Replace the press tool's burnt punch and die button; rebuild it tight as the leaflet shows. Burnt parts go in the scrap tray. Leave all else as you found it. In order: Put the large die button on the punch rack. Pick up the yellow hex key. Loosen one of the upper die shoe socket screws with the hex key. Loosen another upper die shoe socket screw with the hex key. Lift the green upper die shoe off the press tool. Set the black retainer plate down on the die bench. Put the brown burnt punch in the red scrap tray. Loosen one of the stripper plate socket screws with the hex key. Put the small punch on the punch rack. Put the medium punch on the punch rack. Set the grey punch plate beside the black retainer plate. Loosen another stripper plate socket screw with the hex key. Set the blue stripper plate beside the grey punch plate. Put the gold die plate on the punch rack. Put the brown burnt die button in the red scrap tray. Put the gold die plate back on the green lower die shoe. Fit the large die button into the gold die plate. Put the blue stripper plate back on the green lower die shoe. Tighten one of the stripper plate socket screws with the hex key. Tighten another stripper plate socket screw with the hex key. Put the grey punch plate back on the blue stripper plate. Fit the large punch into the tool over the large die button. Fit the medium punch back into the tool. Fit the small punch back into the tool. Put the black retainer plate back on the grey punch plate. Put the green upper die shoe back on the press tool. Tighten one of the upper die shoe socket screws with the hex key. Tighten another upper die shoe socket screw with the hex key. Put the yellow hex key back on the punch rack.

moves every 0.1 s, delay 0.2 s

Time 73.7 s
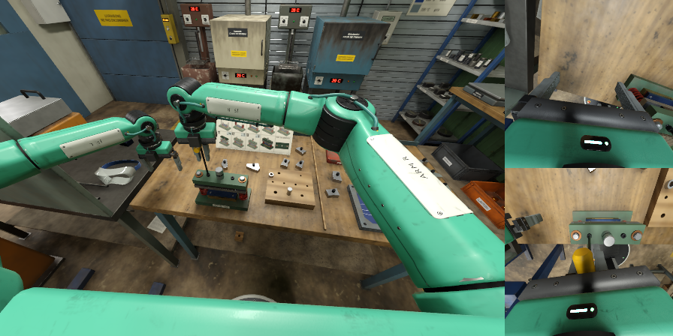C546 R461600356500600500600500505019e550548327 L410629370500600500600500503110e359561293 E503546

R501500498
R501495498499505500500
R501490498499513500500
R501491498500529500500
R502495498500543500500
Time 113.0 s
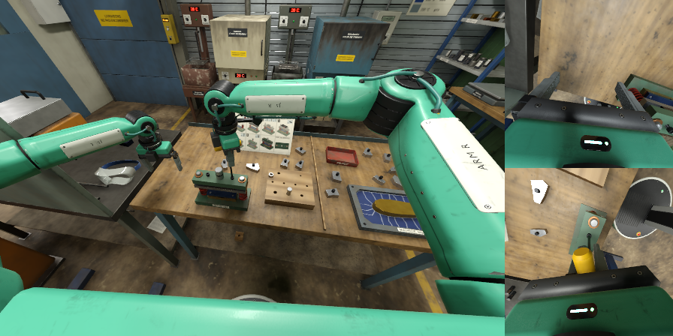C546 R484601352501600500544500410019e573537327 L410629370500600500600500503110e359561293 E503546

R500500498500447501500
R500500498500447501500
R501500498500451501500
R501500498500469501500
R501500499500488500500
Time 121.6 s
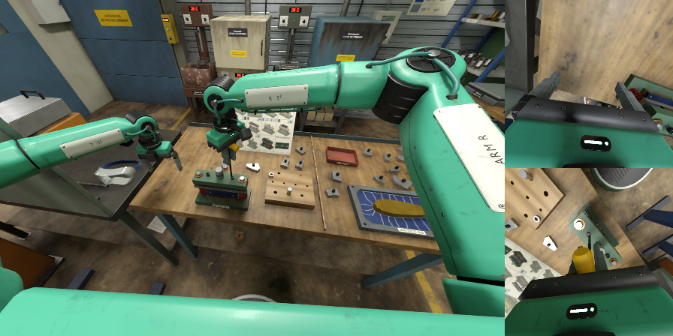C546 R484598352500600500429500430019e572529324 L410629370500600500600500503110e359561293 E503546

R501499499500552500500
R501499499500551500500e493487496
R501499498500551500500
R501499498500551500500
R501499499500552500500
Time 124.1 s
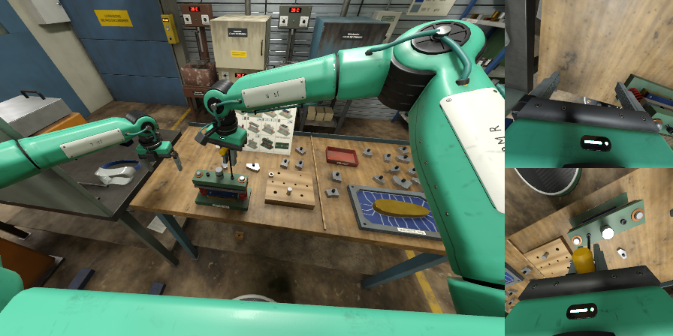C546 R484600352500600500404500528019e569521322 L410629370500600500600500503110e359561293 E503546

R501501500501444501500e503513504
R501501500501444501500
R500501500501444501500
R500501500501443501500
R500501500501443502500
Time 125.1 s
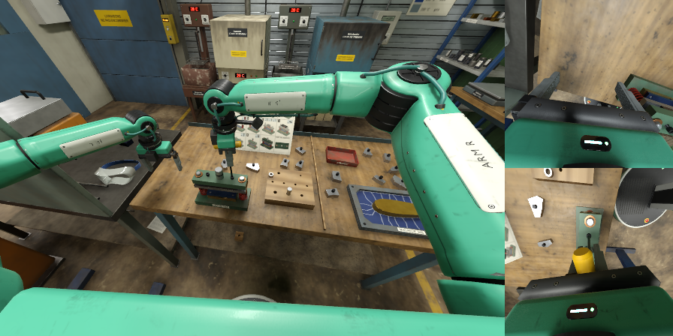C546 R484600352501600500520500402019e572534326 L410629370500600500600500503110e359561293 E503546

R500500499500443501500
R500500499500444501500e500510502
R500500498500444501500
R501500498500444501500
R501500499500444501500
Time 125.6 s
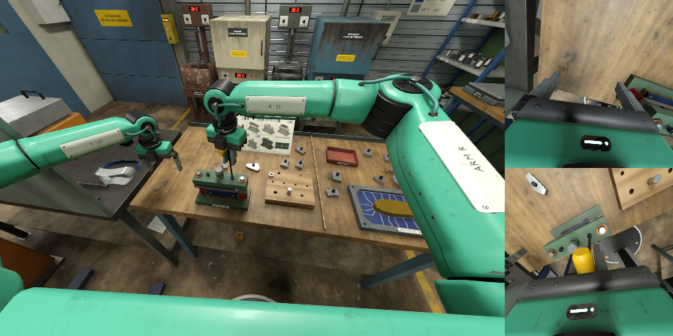C546 R484600352501600501594500467019e573539327 L410629370500600500600500503110e359561293 E503546

R501500499500444501500e501507501
R501500499500444500500
R501500499501445500500
R501500499501448500500
R501500499501467501500
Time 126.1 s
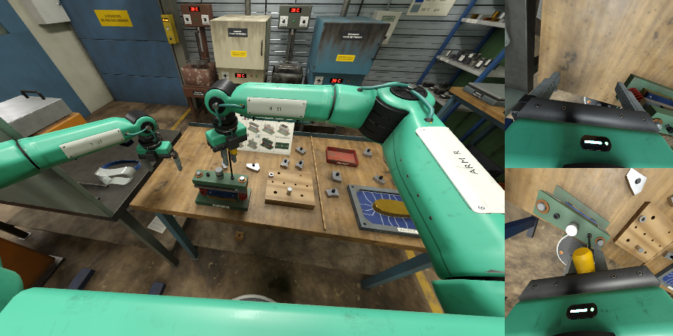C546 R484600352500600500577500564019e574543328 L410629370500600500600500503110e359561293 E503546

hold
R501500500501498500500
hold
hold
R501495499500506500500
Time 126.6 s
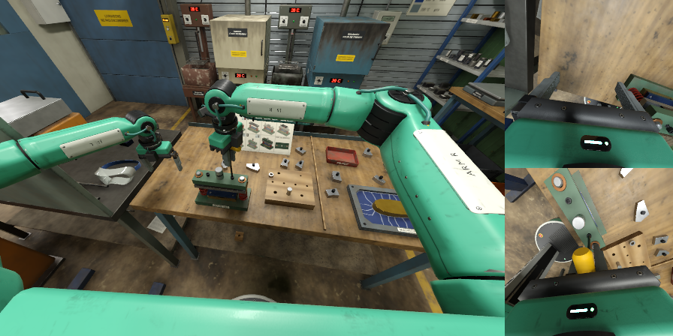C546 R484600352500600500546500589019e574545328 L410629370500600500600500503110e359561293 E503546

R501490499500515501500
R501490499501531500500
R502495498501546500500
R501499497500553500500e498493499
R501499498499554500500
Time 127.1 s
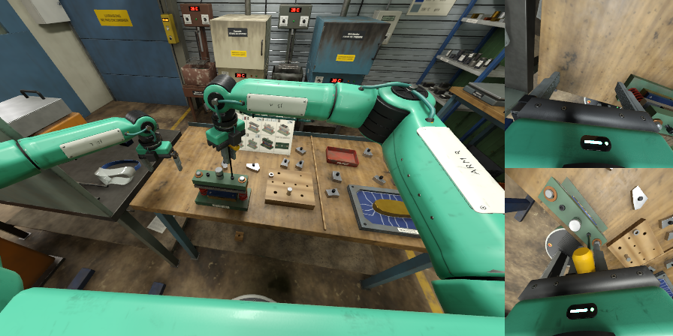C546 R484598352500600501572499569019e574543327 L410629370500600500600500503110e359561293 E503546

R501499499499554500500
R502499498500554500500
R502499498500554500500
R502499498500554500500e498490498
R501499499500555500500
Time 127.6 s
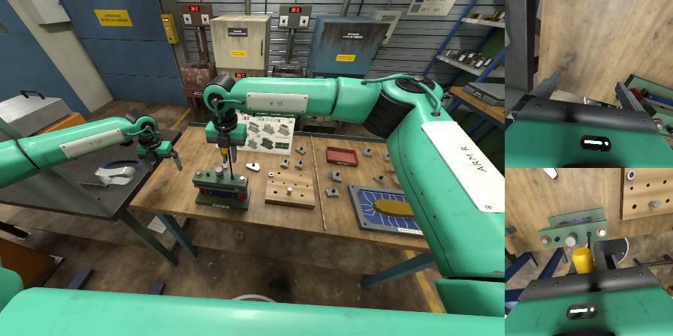C546 R484598352500600500597500477019e574539327 L410629370500600500600500503110e359561293 E503546

R501499498500555500500
R501499498500554500500
R501499499500554500500
R501499499500554500500
R501499499500554500500
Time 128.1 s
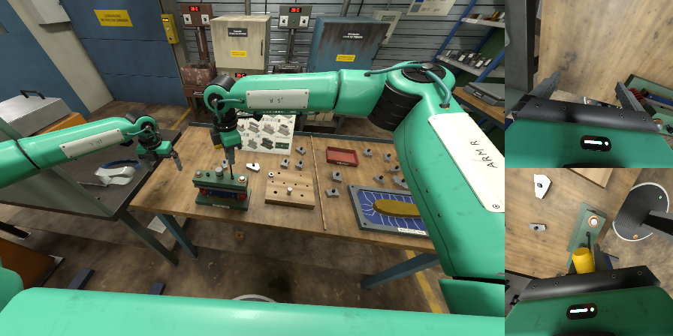C546 R484598352500600500532500405019e573534326 L410629370500600500600500503110e359561293 E503546

R501499498500554500500e496488497
R501499498500554500500
R501499498500555500500
R501499499500555500500
R501499499500555500500
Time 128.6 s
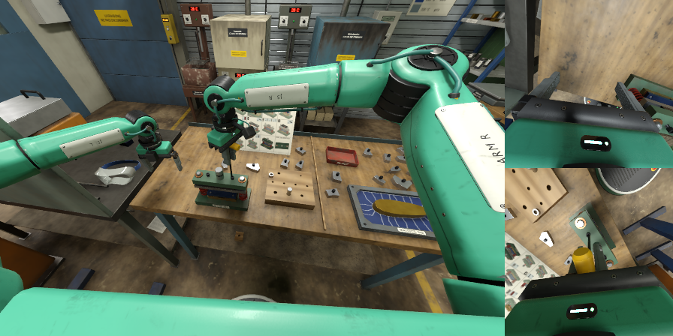C546 R484598352500600500438500422019e572528324 L410629370500600500600500503110e359561293 E503546

R501499499500554500500
R501499498500554500500e492486495
R501499499500554499500
R501499498499555499500
R501499499500554500500
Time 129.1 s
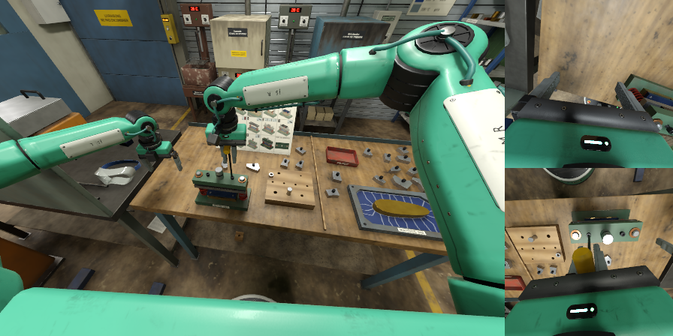C546 R484598352500600501401500511019e570521322 L410629370500600500600500503110e359561293 E503546

R501499499500554500500
R501499498500550500500
R501498499500532500500
R501499499500512500500
hold
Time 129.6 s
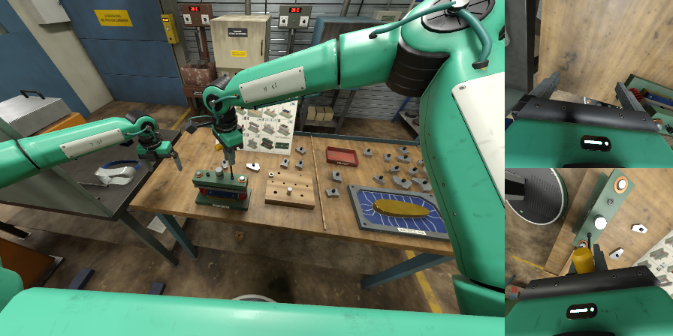C546 R484598352500600501451499587019e566513318 L410629370500600500600500503110e359561293 E503546

hold
R501503498
R501507498
R501506499
hold
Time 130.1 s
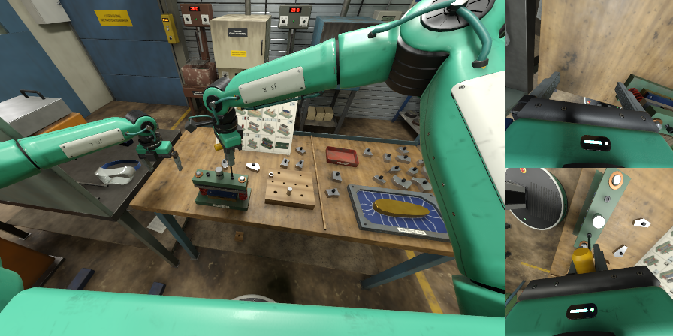C546 R484599352500600501455500589019e566513318 L410629370500600500600500503110e359561293 E503546

hold
hold
R501502499500478500500
R501502499500455500500
R501501499500445501500
R501501499500444501500e506518508
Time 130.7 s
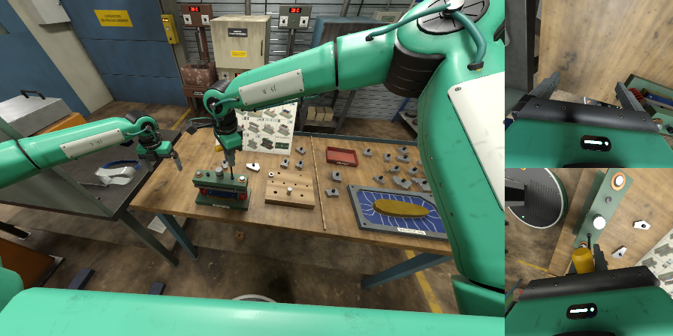C546 R484600352500600501445500583019e566514319 L410629370500600500600500503110e359561294 E503546

R501501499500444501500
R500501499500443501500
R501501500500443501500
R501501500500444501500e503515505
R501501500501444501500
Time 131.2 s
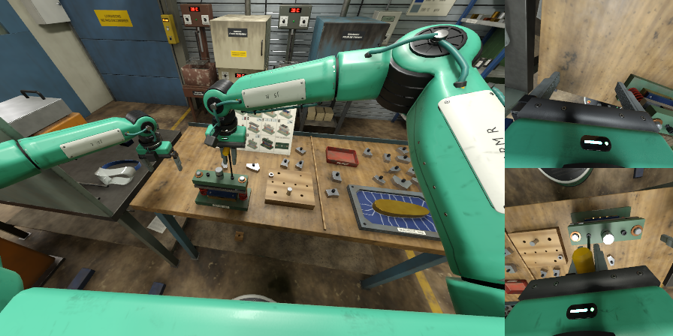C546 R484600352500600500400500497019e569523323 L410629370500600500600500503110e359561293 E503546

R501501500502444501500
R500501500501443501500
R500501500501443502500
R500501500501444502500
R500501500501444502500e503512503
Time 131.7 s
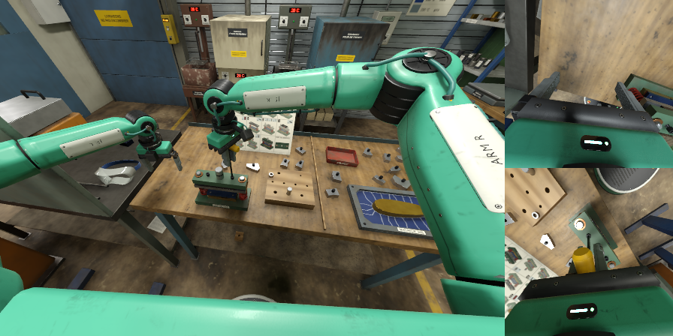C546 R484600352501600500451500413019e571530325 L410629370500600500600500503110e359561294 E503546

R500501500500444502500
R499501499500443502500
R500501499500443502500
R500501498500444501500
R500500498500444501500e501509502
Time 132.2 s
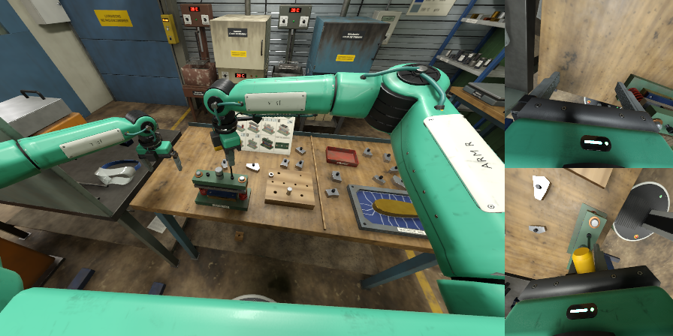C546 R484600353501600500549500413019e572535326 L410629370500600500600500503110e359561293 E503546

R500500498500444501500
R501500499500443501500
R501500499500444501500
R501500499500444501500
R501500499500444500500
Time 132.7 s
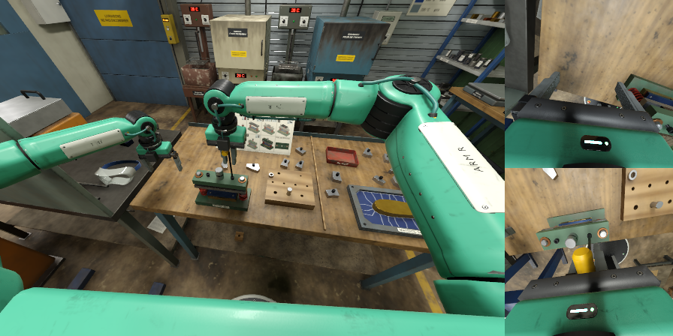C546 R484600352500600501600500497019e573540327 L410629370500600500600500503110e359561293 E503546

R501500499501444500500e499507501
R501500499501448500500
R502500500501467501500
hold
R501500500500498500500
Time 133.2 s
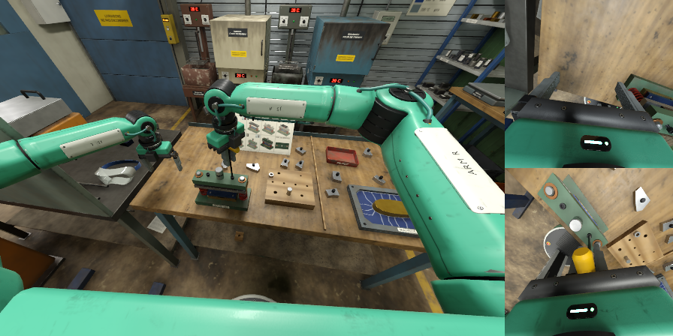C546 R484600352500600500556500583019e574544328 L410629370500600500600500503110e359561293 E503546

hold
hold
R501495499501506501500
R501490499501515501500
R501490499500531500500
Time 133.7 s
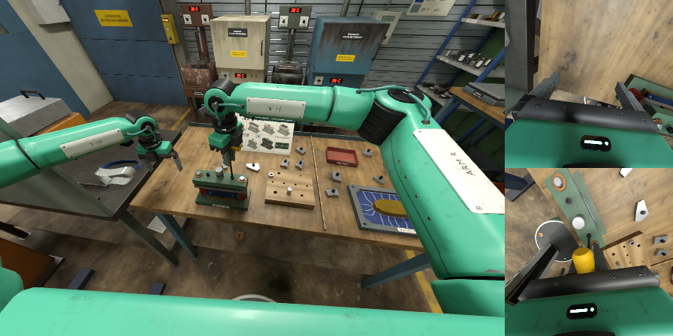C546 R484600352500600500546500589019e573544328 L410629370500600500600500503110e359561293 E503546

R501495498500546500500e497491499
R501499498500553500500e497492499
R502499498500554500500
R502499498499554500500
R502499498500554500500
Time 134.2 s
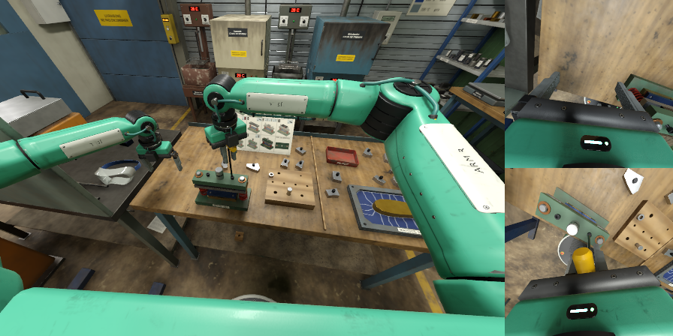C546 R484598352500600501589500545019e574540327 L410629370500600500600500503110e359561293 E503546

R501499498500554500500
R501499498500554500500e497490498
R501499499500554500500
R501499499500555500500
R501499498500555500500
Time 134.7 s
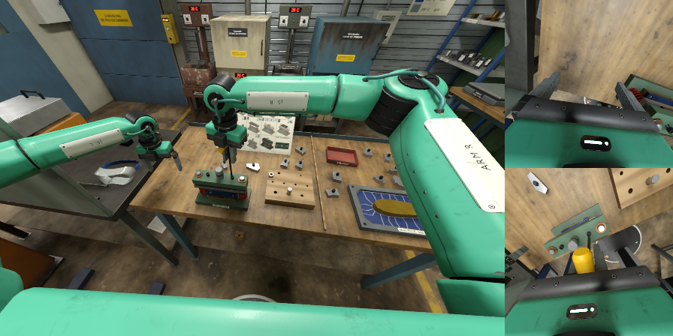C546 R484598352500600500586500449019e573536326 L410629370500600500600500503110e359561293 E503546

R502499498500554500500
R501499499500554500500
R501499499500554500500e496489497
R501499499500555500500
R501498498500554500500
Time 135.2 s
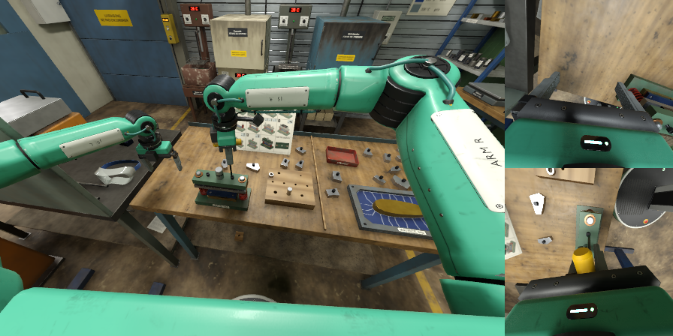C546 R484598352500600501503501400019e573531325 L410629370500600500600500503110e359561293 E503546

R501499498500554500500
R501500499500555500500
R501499499500555500500e493487496
R501499498500554500500
R501498498500554500500
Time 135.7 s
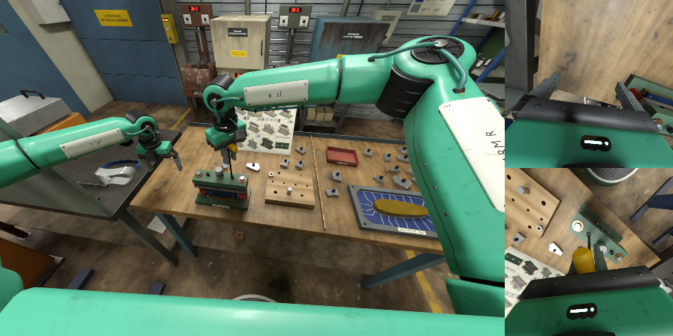C546 R484598352500600501417500444019e571525323 L410629370500600500600500503110e359561293 E503546

R501499499500554500500
R501499499500555500500
R501499499499554500500
R501499498499554500500e489485493
R501499499500551499500
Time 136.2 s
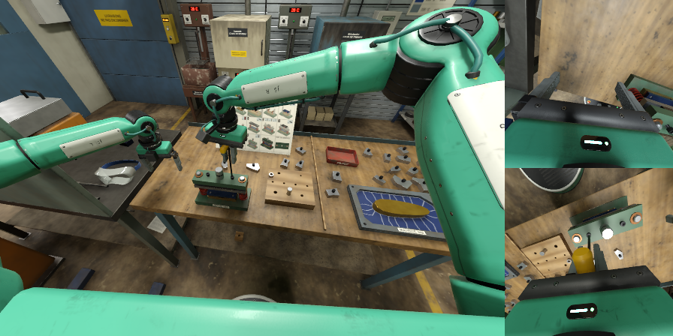C546 R484598352500600501409500541019e568517320 L410629370500600500600500503110e359561293 E503546

R501499499500532499500
R501499498500511500500
hold
R502499499
R501500499500500500500
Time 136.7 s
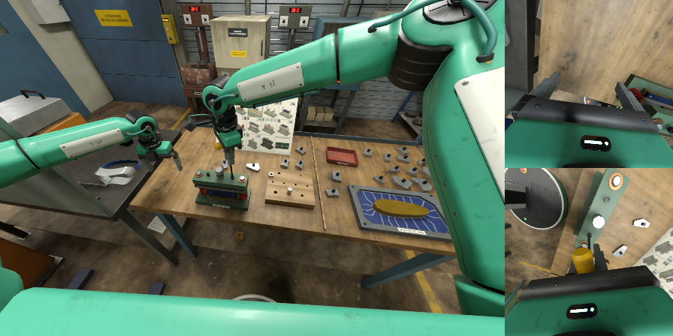C546 R484598352500600500455500589019e565511317 L410629370500600500600500503110e360561293 E503546

R501504499
R501507499
R501505499
R501502499
hold
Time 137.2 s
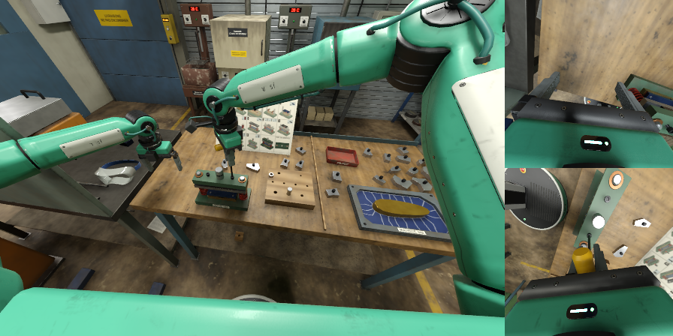C546 R484600352500600500455500589019e564511317 L410629370500600500600500503110e359561293 E503546

hold
R501502499500478501500
R501502499500455501500
R501502499500445501500
R501502499500444501500
R501501499501445501500
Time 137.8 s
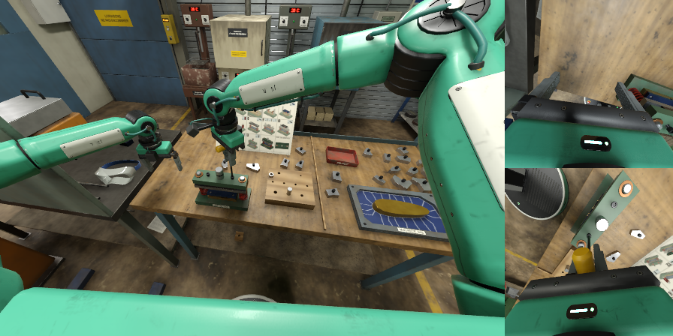C546 R484600352500600500430500571019e566514319 L410629370500600500600500503110e359561294 E503546

R500501499501445501500
R500501499501444500500e502516506
R500501500501444500500
R501501500501444501500
R501501500500444502500
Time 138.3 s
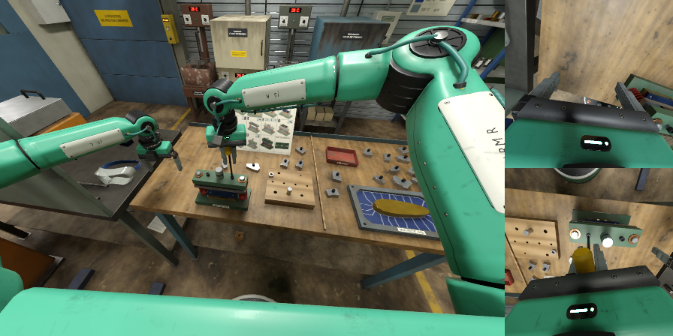C546 R484600352500600500402500478019e569523323 L410629370500600500600500503110e359561293 E503546

R501501501500444502500e504515505
R500501500501444501500
R500501500502444501500
R500501500501445502500
R500501500500445502500
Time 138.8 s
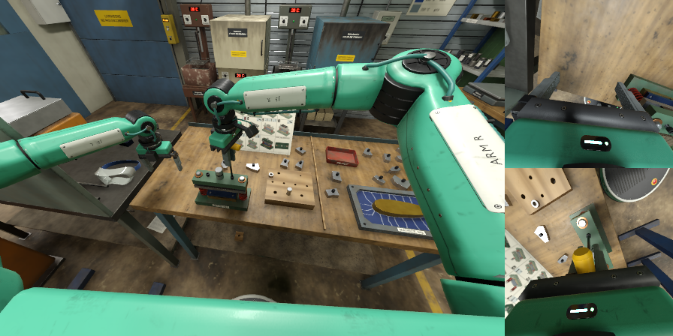C546 R484600352501600500468500405019e571530325 L410629370500600500600500503110e359561293 E503546

R500501499500444502500e501511503
R499501499501444502500
R500501498501444501500
R500501498500444501500
R501501499499444501500
